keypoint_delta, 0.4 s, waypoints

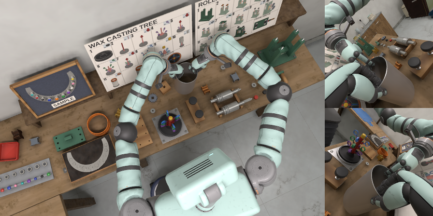R 152 1176 520, 0 100 0, -95 0 -31, 0, tips 12 35 104, 17 43 105, 2 44 104. L 58 1175 491, 0 100 0, -95 0 -31, 0, tips 13 -36 103, 17 -45 105, 6 -45 105. Base. Camera 1337, 0 96 28, 100 0 0

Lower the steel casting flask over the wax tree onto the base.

R500492499499500501499500501t505527485i499481489m503492495 L500492500t503474485i499518491m498512494 B500500500
